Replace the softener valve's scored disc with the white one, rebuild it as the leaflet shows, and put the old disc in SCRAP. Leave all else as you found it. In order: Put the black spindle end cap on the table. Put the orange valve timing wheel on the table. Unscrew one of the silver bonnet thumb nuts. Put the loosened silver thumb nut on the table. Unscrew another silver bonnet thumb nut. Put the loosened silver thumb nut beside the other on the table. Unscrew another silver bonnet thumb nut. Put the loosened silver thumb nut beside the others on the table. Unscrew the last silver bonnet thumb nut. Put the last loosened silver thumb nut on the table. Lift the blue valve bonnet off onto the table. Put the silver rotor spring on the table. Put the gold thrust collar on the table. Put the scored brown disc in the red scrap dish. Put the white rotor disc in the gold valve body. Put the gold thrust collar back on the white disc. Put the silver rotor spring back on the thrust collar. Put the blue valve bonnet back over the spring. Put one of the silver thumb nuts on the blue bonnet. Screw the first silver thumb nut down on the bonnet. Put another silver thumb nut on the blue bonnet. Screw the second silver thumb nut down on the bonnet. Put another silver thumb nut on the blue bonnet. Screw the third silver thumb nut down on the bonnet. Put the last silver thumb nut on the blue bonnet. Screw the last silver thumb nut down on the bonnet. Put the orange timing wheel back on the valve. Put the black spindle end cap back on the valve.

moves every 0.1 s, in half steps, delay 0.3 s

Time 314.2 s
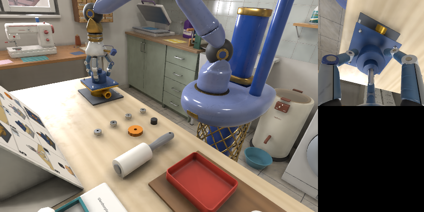C529 R436577459500600500417500444066t500459647i536521647m464521647e510480458

Rt500510497i486492495m514492495
Rt500521493i474485489m527484489
Rt500528489i466480483m535480482
Rm534481483
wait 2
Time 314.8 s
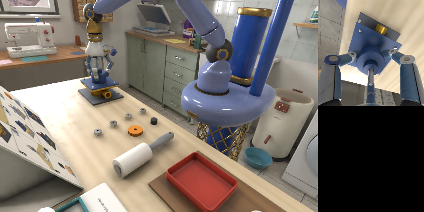C529 R436578459501600500417500444057t500464646i532518646m468518646e510480458

hold
hold
R500496500
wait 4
R500496500
R500494500
R500494500i466482483
R500494500
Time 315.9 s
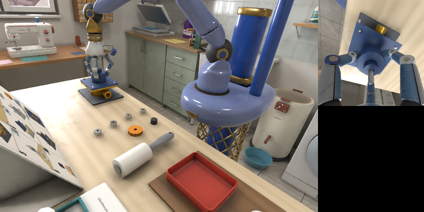C529 R436577459500600500417500444057t500464646i532518646m468519646e510480458

R500494500
R500492500
R500492500
R500492500
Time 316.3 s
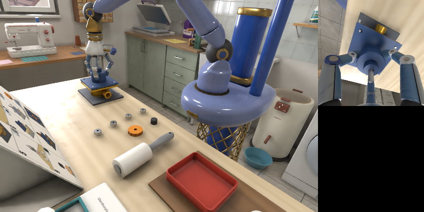C529 R436576459500600500417500444057t500464646i532518646m468519646e510480458

R500492500
R500490500
R500490500
R500488500
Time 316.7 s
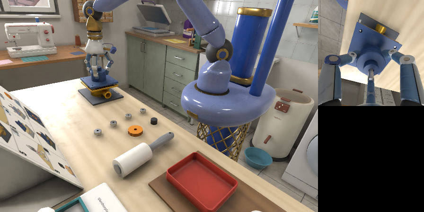C529 R436575459500600500417500444057t500464646i532518646m468518646e511480458

R500488500
R502490501
R500492500
R500494500
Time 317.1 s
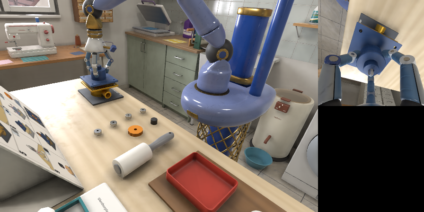C529 R436573459500600500417500444057t500464646i532519646m467518646e511479458

hold
hold
R500494500
R500490500
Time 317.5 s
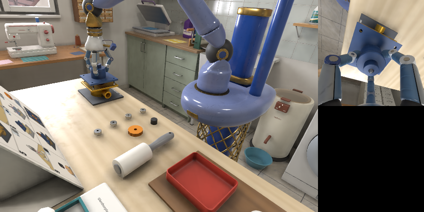C529 R436572459500600500417500444057t500464646i532519646m467518646e512479458

R500482500
R500476500
R501470498
R501468498m535482483
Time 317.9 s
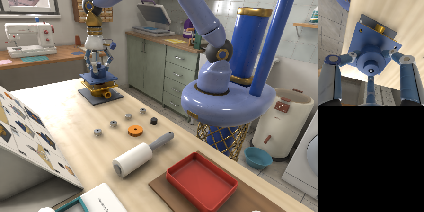C529 R436570459500600500417500444057t500464646i532519646m467518646e512478458

R500466500
R500466500
R502466501
R502466501
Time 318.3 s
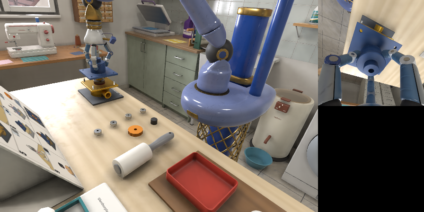C529 R436564459500600500417500444057t500464646i532519646m468519646e514477458

R500464500
R499466502
R500470500
R500474500
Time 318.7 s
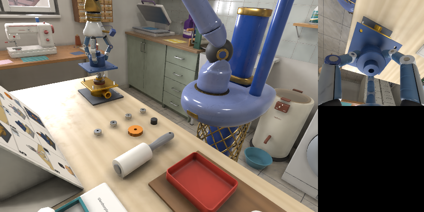C529 R436557459500600500417500444057t500464646i532519646m468519646e516476458

R500480500
R500486500
hold
hold
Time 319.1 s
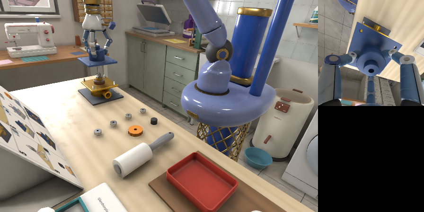C529 R436551459500600500417500444057t500465646i532519646m468519646e516475458

hold
hold
Ri466483483m535483483
hold
R500500500502500501500
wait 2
R502498501
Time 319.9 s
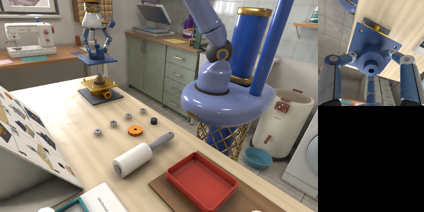C529 R436551459500600500417500444057t500465645i532519646m468519646e517475458

hold
R500498496
R499498490
R498498480
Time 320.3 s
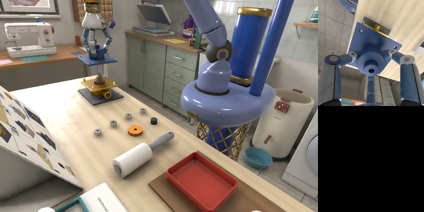C529 R436551459500600501417500444057t500465645i532519646m468519646e517475458

R497498472
R495498459
R494498449
R492498441
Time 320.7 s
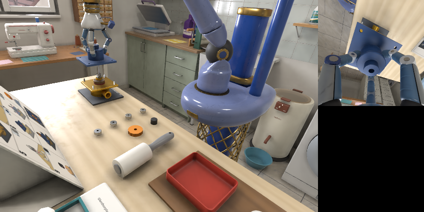C529 R436551455500600501417500444057t500465645i532519646m468519646e516475456

R491498435
R492498431
R491500428
R491506428
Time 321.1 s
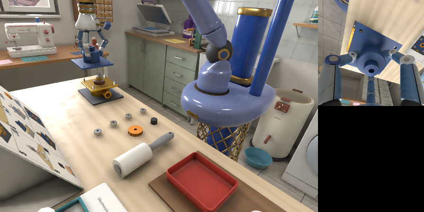C529 R434551441500600501417501445057t500465645i532519646m468519646e514477452

R492514431
R491520433
R491528435
R492538441t500525491i465483483m536483483
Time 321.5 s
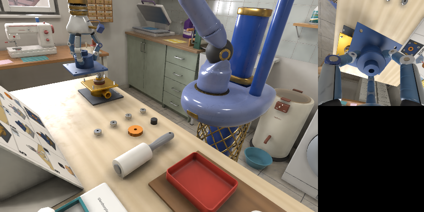C529 R432553428500600501417501445057t500465645i532519646m468519646e511480445

R495544445
R495546447
R494548449
R495552452
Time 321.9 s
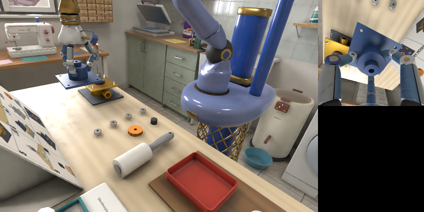C529 R430561415500600501417501445057t500465645i532519646m468519646e507486439

R496556457
R497560467
R497562482
R500558493
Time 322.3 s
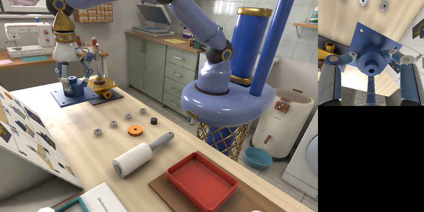C529 R429572404500600501417501444057t500465645i532520646m468519646e503492433

R499550497
R500540500
R502532501t500524491m536484483
R502520501
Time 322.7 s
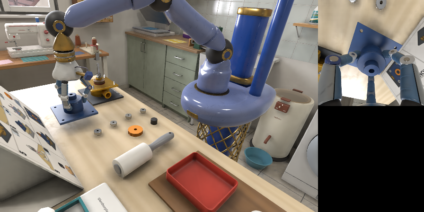C529 R429585402500600501417501444057t500465645i532520646m468519646e500497431

R500510500
R500504500
hold
hold
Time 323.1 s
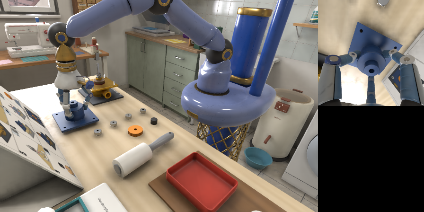C529 R429590402500600501417500444057t500465645i532520646m468519646e499499431

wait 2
R502500501
hold
R500500500
R500502500
R500502500
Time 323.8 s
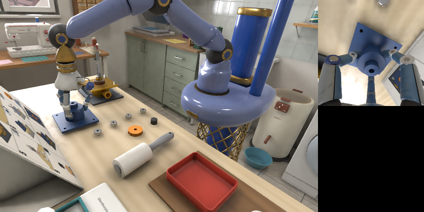C529 R429591402500600501417500444057t500465645i532520646m468519646e499499431

R500502500
hold
R500502500
hold
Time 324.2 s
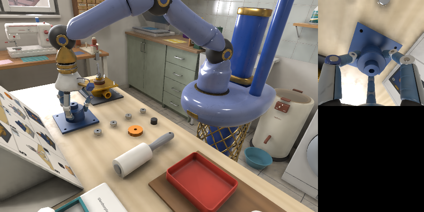C529 R429592402500600501417500444057t500465645i532520646m468519646e499499431

R500502500
R500502500
R500502500
R502502501
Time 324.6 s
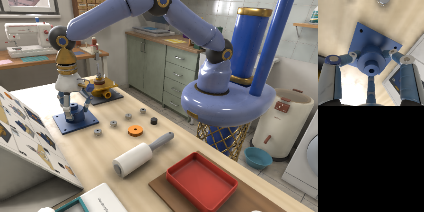C529 R429592402500600501417500444057t500465645i532520646m468519646e499500431

R500498500
hold
hold
hold
hold
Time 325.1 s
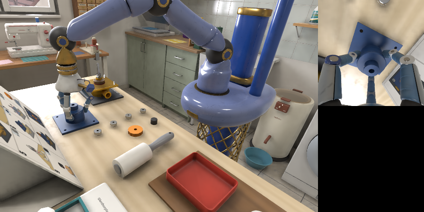C529 R428593402500600500417500444057t500465645i532520646m468519646e499500431

hold
R502500501t500518494i473487489m528487489
Rt500506499i490495498m510496498
Rt500499500i500500501m500500501
Rt500499500i501500500m499500500
Rt500498500i501500500m499501500
Rt500498500i501501500m499501500
Rt500494500i504502500m496502500
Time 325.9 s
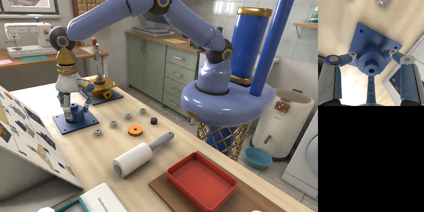C529 R429593402500600500417500444062t500463646i534521647m465521647e499500431

Rt500490501i508505500m492504500
Ri507503500m494503500
Ri504502500
Rt500498500i501500500
hold
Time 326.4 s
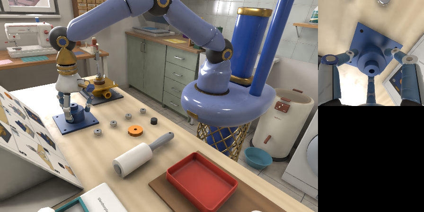C529 R429593402500600501417500444077t500454647i540524647m459524647e499500431

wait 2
R500494500
R500488500
R500476500
R500464500
R500452500
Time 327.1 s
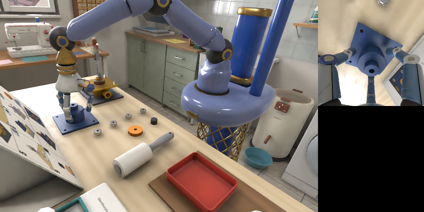C529 R429592402500600501417500444080t500452647i541524647m459524647e499499431

R499442502
R501430503
R500422507
R502422523
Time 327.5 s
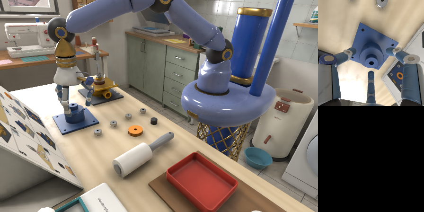C529 R429584402500600500417500444080t500452647i541524647m459524647e501496432

R505430541499500497500
R508444559
R511460573
R511470580
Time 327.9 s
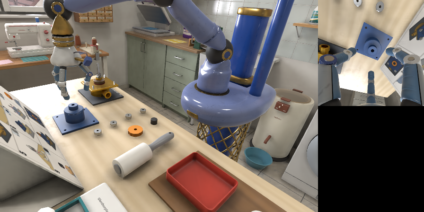C529 R429568405500600500417500444080t500452647i541524647m459524647e505490435

R509474584
R509480584
R510484585
R512488586
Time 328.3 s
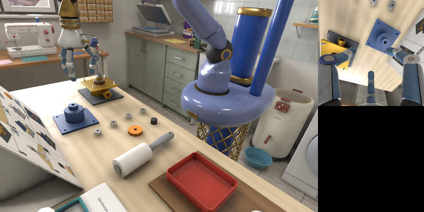C529 R431559421500600500417500444080t500452647i541524647m459524647e509483443

R512490586
R510496585
R509502584
R509512576
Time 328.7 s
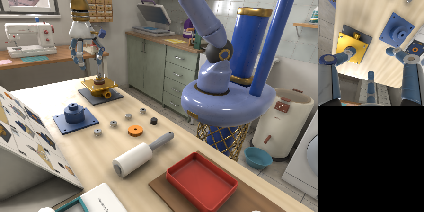C529 R433556439501600500417500444080t500452647i541524647m459524647e513478451

R508528566
R506544539
R502556515
R502552501
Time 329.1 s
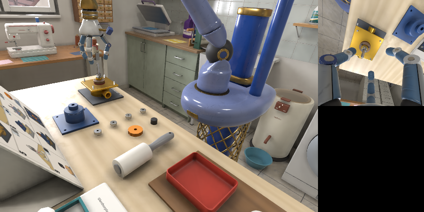C529 R435558456501600500417500444080t500452647i541524647m459524647e515476457

R500540500
R500526500
R500516500
R501506498
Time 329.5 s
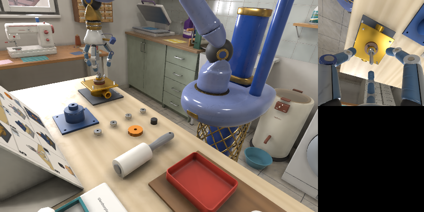C529 R436568460501600500417501444080t500452647i541524647m459524647e512478458

hold
hold
hold
hold
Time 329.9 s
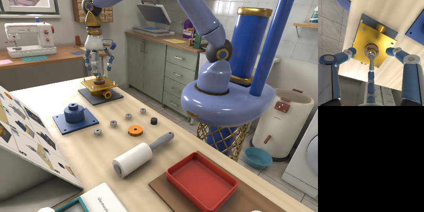C529 R436572460501600500417501444080t500452647i541524647m459524647e512479458

R500502500t500506500i495497500m505497500
R500504500t500511500i490494500m509494500
R500508500t500512500i490494500m510494500
R498512499t500512500i490494500m511494500
R498514499t500512500i489494500m511494500
R501514498t500503499i495497499m505497499
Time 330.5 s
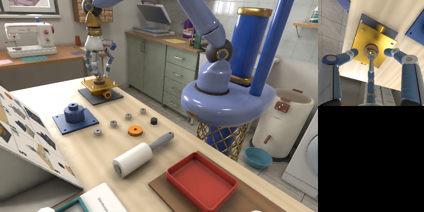C529 R436572459501600500417501444062t500462647i534520647m466520647e511479458

R503512499t500512496i485491494m516491494
R501512498t500503500i497498500m503498500
R500510500t500506499i492495498m508495498
R500506500t500513495i484490492m516490492
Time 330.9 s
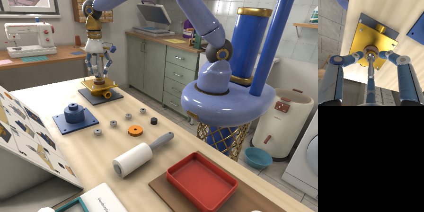C529 R436575459501600500417501444039t500472646i523514645m477514646e510480457

R500502500t500498501i503501501m497501501
hold
Rt500491504i511507505m489507505
Rt500497501i505504502m495503502
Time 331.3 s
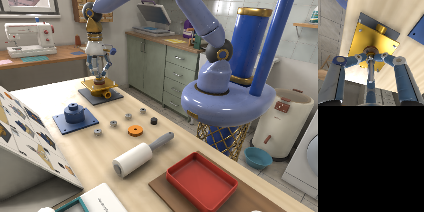C529 R436577459501600500417501444017t500481643i514507642m486508643e510480457

Ri501501501
Rm501500500
Rt500503500i498499500m503498500
Rt500505500i495497500m505497500
Rm505497500
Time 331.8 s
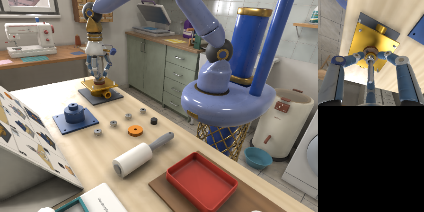C529 R436577459501600500417501444037t500474646i523513647m477513647e510480457

Rt500505500i495497500m505497500
Rt500505500i495497500m505497500
Rt500505500i495497500m505497500
Rt500505500i495497500m506497500
Rt500505500i495497500m506497499
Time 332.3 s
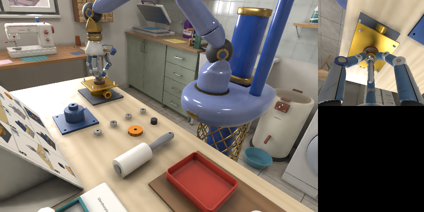C529 R436577459501600500417501444024t500480647i518510647m483510647e510480457

Rt500502499i497498498m504498498
Rt500505497i493496496m508496495
Rt500508495i489494493m512493493
Rt500509496i488494494m512493493
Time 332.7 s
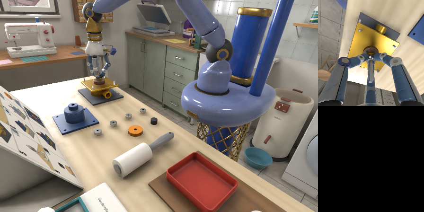C529 R436577459501600500417501444017t500484647i514508648m486508648e510480457

hold
hold
R500498500
R500494500
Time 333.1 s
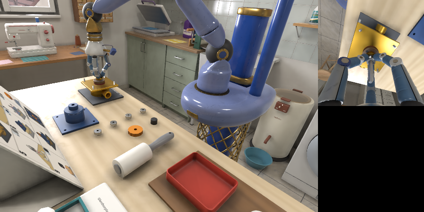C529 R436577459501600500417501444015t500484646i513507646m486508647e510480457

R500490500
R500488500
R500488500
R500488500
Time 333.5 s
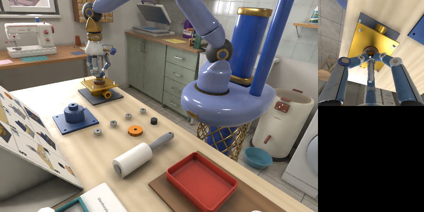C529 R436576459501600500417501444015t500484646i513507646m486508647e510480457

R500488500
R500488500
R500488500
R500488500
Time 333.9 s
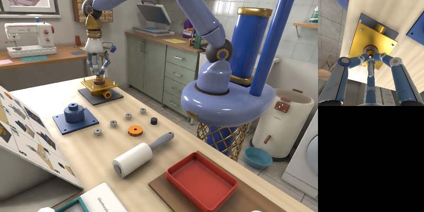C529 R436574459501600500417501444015t500484646i513507646m486508647e511479457

R500488500
R500488500
R500488500
R500488500
